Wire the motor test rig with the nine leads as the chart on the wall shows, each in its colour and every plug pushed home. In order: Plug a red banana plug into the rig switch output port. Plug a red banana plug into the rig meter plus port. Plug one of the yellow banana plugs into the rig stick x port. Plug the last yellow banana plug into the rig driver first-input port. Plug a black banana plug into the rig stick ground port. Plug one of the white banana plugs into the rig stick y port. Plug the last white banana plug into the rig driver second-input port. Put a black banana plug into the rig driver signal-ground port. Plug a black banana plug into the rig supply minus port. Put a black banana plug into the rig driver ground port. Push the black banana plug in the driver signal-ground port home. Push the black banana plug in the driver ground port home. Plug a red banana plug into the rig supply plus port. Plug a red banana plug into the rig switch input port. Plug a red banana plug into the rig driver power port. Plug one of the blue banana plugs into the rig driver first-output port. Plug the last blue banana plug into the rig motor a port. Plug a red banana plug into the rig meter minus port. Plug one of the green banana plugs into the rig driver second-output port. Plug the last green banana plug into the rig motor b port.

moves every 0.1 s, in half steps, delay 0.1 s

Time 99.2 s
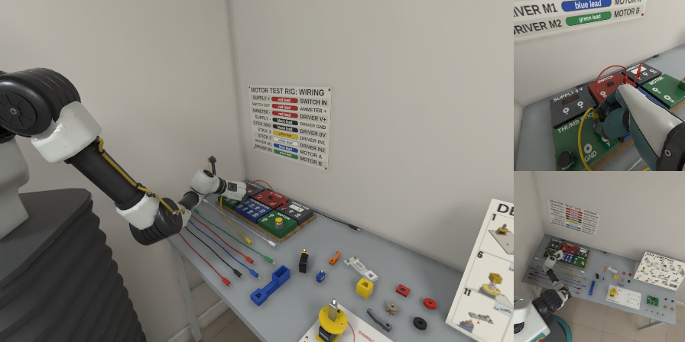C524 R472631485503576565600500496002t515533624i516558626m506543574r490541566l479539560e431586376

R499498496t502518494i503482493m500500498r500500498l500500498
R497502497t503529488i505472486m500500497r500500497
R497504497m500500497l501500497
R497510497t502520493i504481492m500500497r500500497l501501497
R497514497t502521492i503480491m500500497r500500497
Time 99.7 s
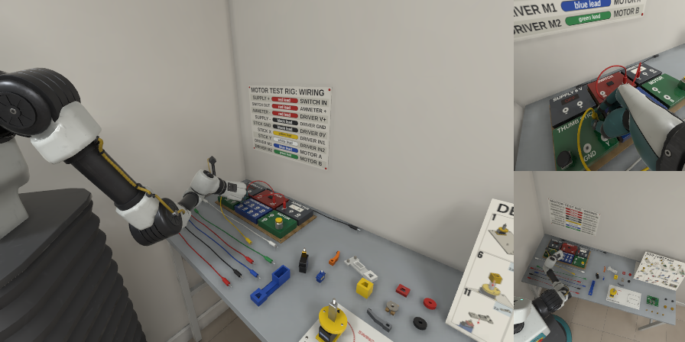C524 R472631485503575566600500496000t515535624i517555625m506543571r490541563l479539557e431586376

R497518497t502524491i504477490m500500497l500500498
R497522497t502527489i505474488m500500497r500500497l500500498
R497524497t503529487i506472486m500500497l500500498
R499526498498500501500t502531486i505470484m500500497r500501497l500501498
Rt502531486m500500497l500501498
